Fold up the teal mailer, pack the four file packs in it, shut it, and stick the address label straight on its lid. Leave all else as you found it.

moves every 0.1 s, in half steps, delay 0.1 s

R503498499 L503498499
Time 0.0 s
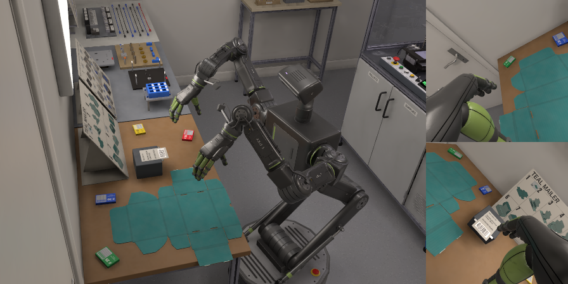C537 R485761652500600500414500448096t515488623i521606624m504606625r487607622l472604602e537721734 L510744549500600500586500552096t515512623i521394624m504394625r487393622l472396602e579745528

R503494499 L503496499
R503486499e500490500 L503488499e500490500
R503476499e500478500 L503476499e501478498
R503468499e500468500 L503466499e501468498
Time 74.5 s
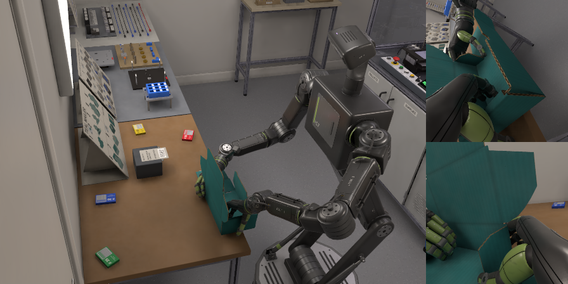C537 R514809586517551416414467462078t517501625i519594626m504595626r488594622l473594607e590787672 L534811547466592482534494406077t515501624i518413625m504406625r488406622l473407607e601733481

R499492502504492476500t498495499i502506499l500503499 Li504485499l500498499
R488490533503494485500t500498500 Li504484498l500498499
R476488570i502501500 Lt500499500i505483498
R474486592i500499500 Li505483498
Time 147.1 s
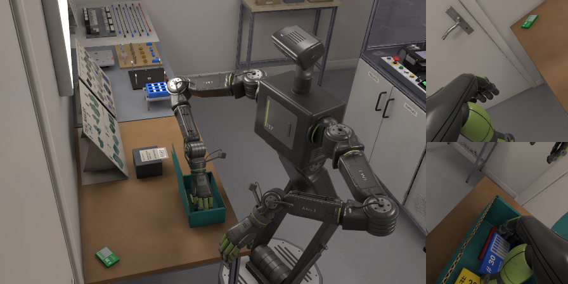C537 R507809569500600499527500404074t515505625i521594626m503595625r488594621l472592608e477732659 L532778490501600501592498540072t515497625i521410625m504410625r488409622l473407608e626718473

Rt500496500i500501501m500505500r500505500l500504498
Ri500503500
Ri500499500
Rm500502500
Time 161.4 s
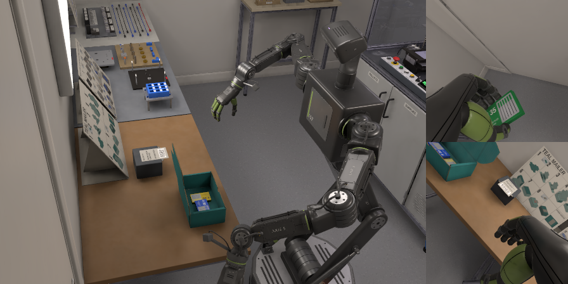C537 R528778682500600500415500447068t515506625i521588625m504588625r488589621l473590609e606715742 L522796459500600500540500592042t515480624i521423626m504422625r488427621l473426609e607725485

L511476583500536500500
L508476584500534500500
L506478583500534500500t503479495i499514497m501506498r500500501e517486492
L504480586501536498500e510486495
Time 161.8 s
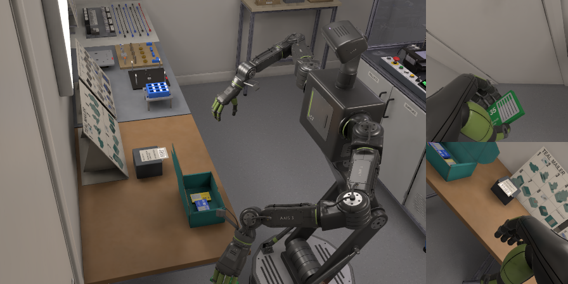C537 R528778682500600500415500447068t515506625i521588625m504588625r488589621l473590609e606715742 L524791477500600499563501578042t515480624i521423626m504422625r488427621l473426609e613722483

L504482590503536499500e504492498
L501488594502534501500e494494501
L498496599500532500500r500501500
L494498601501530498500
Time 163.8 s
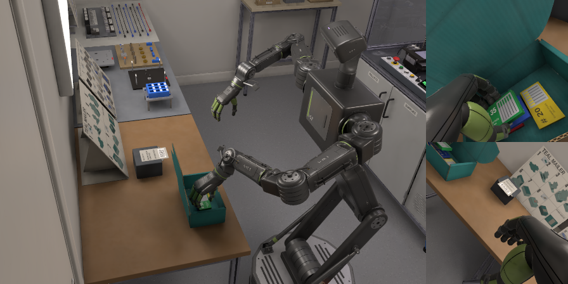C537 R528778682500600500415500447068t515506625i521588625m504588625r488589621l473590609e606715742 L505803569500600500596500526042t515480624i521423625m505423625r488427622l473426609e575735516

L507514497t501484497i499511499m500504499
Lt500495500i500504500m500501500
Lt500501500i500499500m500499500r500499501l500499500
Lt500503500i500497500m500497500r500497501l500496500
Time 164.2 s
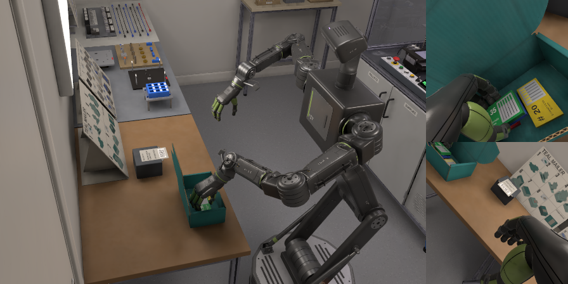C537 R528778682500600500415500447068t515506625i521588625m504588625r488589621l473590609e606715742 L506805569499600499596501526044t515481625i521423626m504422625r488427621l473426609e575736516

Lt500504500i500495500m500495500r500494500l500494500
Lt500511500i500491500m500491500r500489500l500490500
Lt500509500r500487500
Lt500506499i500494499r500487500l500496501
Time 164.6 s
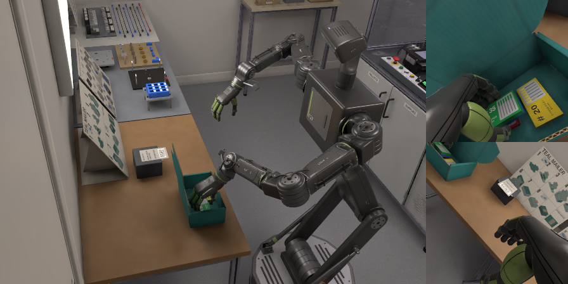C537 R528778682500600500415500447068t515506625i521588625m504588625r488589621l473590609e606715742 L506806569499600499596501526059t515488625i521415626m504415625r488420622l473418609e575736516

L504498498m500498500r500490499l500496500
L504476498i500502500m500502500r500499500e498484496
R500498493 L507450497r500504500e498468489
R486498462499504502500 L513424491503500499500e504458476
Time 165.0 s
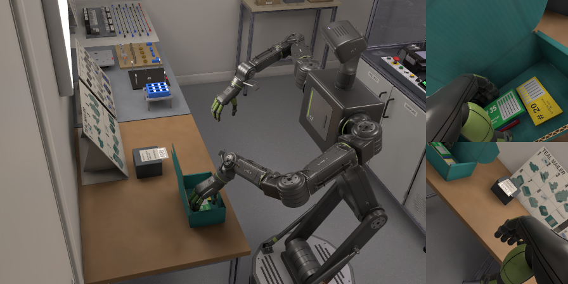C537 R528778682500600500415500447068t515506625i521588625m504588625r488589621l473590609e606715741 L506803568500600500596500526064t515492624i521413625m504413625r488410621l473413609e575733515

R469498430498508503500 L519410481506500502500t500498501m499500500r500505500l499501500e516456460
R458496414500508504500 L530426450518500505500t500494501i500502500m500501500e547466431
R454492409500508504500 L538450420531500508500t500498500i500503500m500503500r500503500l500502500
R458494411498508503500 L541464403535500508500t500494500i500503500m500502500
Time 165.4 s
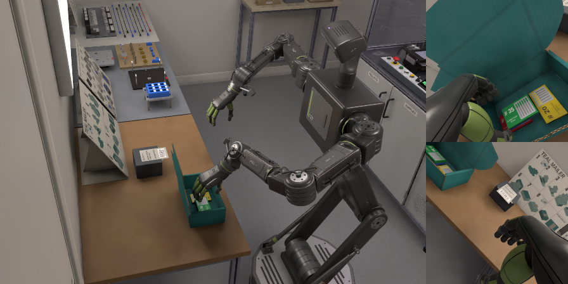C537 R520778667498600499413498452068t515505625i521588625m504588625r488589621l473590609e584715738 L511787562497599510596500527059t515489625i521415625m504415625r488416621l472414609e586726499

R463496414498510503500 L537468402535500508500t500501500m500502500l500501500
R463496417498510503500 L519464405536500507500
R461494417497508505500 L498460411536500507500e578482457
R455496414497508505500 L486458415536500507500e556480472
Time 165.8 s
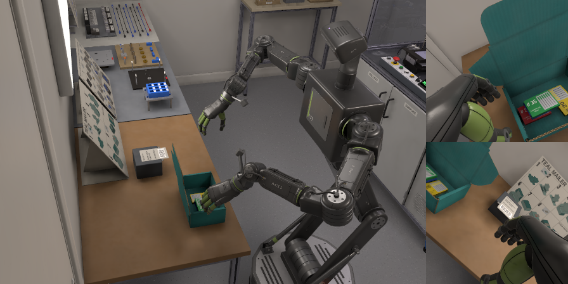C537 R511777648496600498409495458068t515505625i521588625m504588625r488589621l473590609e562715727 L516779541491593536596499526056t515488624i521418625m504417625r488417621l473415609e608724485

R454498413500508504500 L477456421537500505500
R455498411500508504500e419502419 L462454430537498502500
R459498416498508503500e430500417 L443458444534498496500
R477498452498506503500 L425464466529500492500
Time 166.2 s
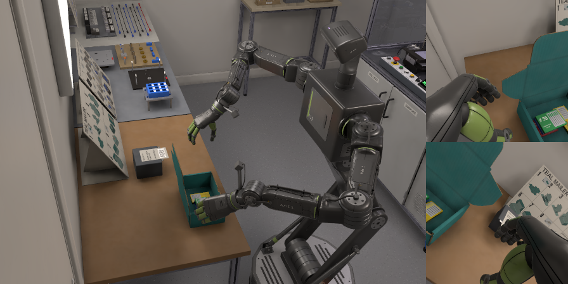C537 R500777628493600497407492464068t515505625i521588625m504588625r488589621l473590609e545715710 L508769525489580560596494527056t515489624i521418625m504417625r488417621l472415609e610723484

R494498487 L411470483525502490500
R502498504 L440480497517502492500
L481492504
hold
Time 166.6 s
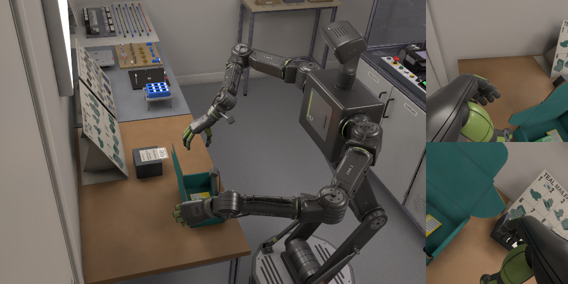C537 R498778624492600497407491465068t515505625i521588625m504588625r488589621l473590609e543715708 L493764522494569572596483523056t515489624i521418625m504417625r488417621l472415609e597726491

hold
hold
R500498500
hold
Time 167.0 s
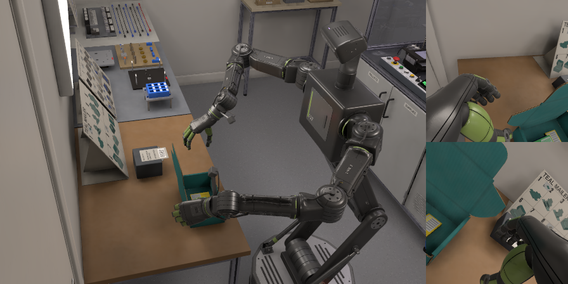C537 R498777624491600497407491465068t515505625i521588625m504588625r488589621l473590609e543715708 L494764522494569572596484524056t515489624i521418625m504417625r488417621l472415609e597725491

R501496503 L503498502
hold
hold
hold
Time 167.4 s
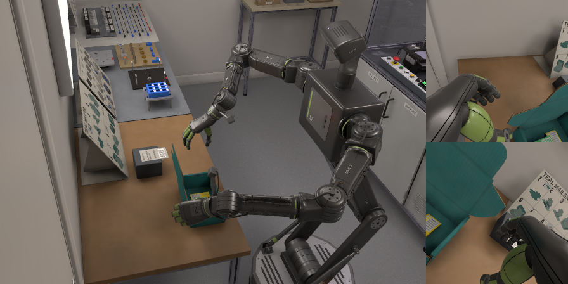C537 R498777624492600497407491465068t515505625i521588625m504588625r488589621l473590609e544715708 L494764522494569572596484524056t515489624i521418625m504417625r488417621l472415609e597725491

hold
hold
Re501526498
Re504546500
Re508548505
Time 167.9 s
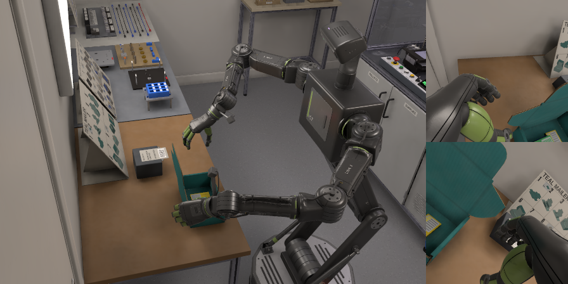C537 R498777624492600497407491465068t515505625i521588625m504588625r488589621l473590609e544720709 L494764522494569572596484524056t515489624i521418625m504417625r488417621l472415609e597726491

Re507546500
Re508548498
Re508548495
Re509548494
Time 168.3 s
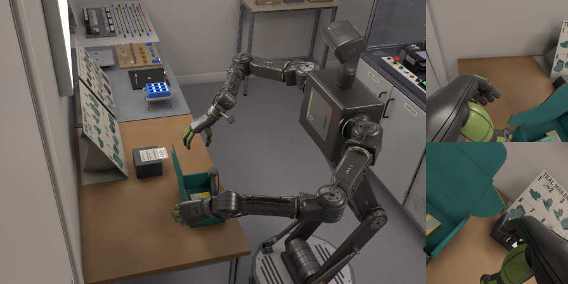C537 R498777624492600497407491465068t515505625i521588625m504588625r488589621l473590609e546730709 L494764522494569572596484524056t515489624i521418625m504417625r488417621l472415609e597725491

Re510550492
Re511550490
Re511550486
Re513552484
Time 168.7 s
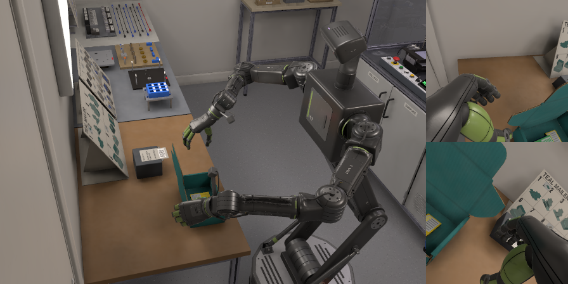C537 R498777624492600497407491465068t515505625i521588625m504588625r488589621l473590609e549741707 L494764522494569572596484524056t515489624i521418625m504417625r488417621l472415609e597725491

Re513552480
Re512544482
hold
hold
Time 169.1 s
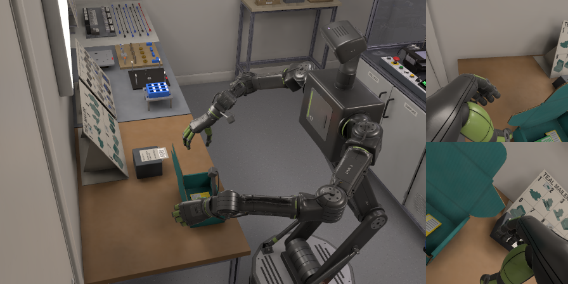C537 R498777624492600497407491465068t515505625i521588625m504588625r488589621l473590609e552750705 L494764522494569572596484524056t515489624i521418625m504417625r488417621l472415609e597725491

hold
R507460478494496513500 L497504534t500499500r500501500l500501500
R513422458488490526500t500499500m500501500r500501500l500501500 L490510567
R515406455487490532500 L486512581t500495500i500503500m500501500l500501500
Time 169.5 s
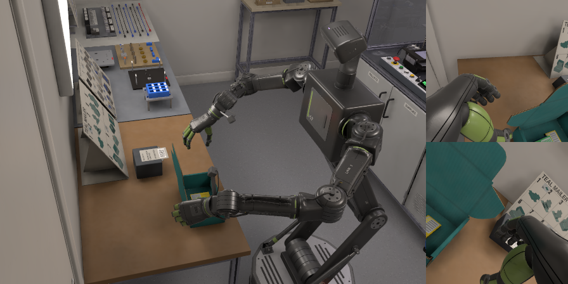C537 R498771621485599493408484464068t515505625i521588625m504588625r488589621l473590609e550749703 L493765527494569572596484524056t515488624i521418625m504417625r488417621l473415609e595726492

R511404457486490533500i500501500 L487514580t500497500i500504500m500504500r500503500l500503500e474496519
R507404459486490533500 L490526574t500489499i500506500m500503500e473500520
R506414461486490529500 L492538568t500497500i500504500m500504500r500504500l500504500
R505446474491494518500 L491548566t500494500i500504500m500502500r500504500l500503500
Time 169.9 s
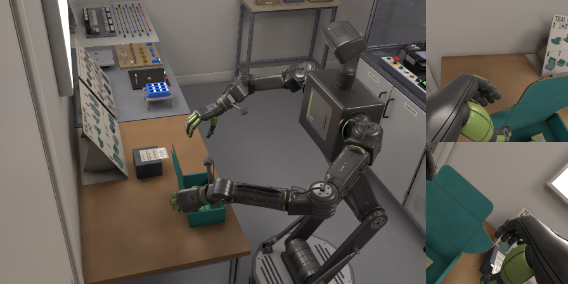C537 R499751611462591481419458460069t515505625i521589625m504589625r488590621l473591609e547748699 L490770544494569572596484524045t515481624i521422625m504420625r488420621l473418609e590727496

R501480491 L491546558t501485497i500510498m500506499
L496526536t500502500i500499500m500502500
L500506512i500497500
hold
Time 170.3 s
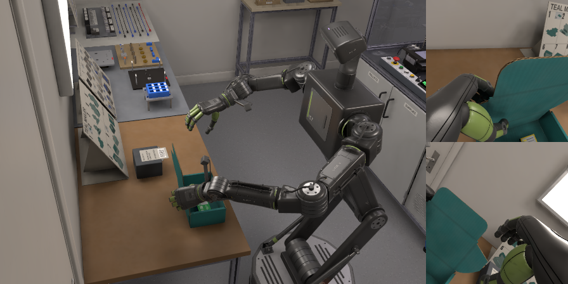C537 R499746608458588478421453460069t515505625i521589625m504589625r488590621l473591609e546748698 L488778553494569572596484524034t516475623i521427625m504424625r488423621l473421609e586730500

Lt500498500i500506500m500505500r500506500l500506500
Lt500494500i500511500m500511500r500511500l500511500
Lt500496500i500501500m500501500r500505500l500505500
Lt501482496i500507498m500504499r500504500l500504500
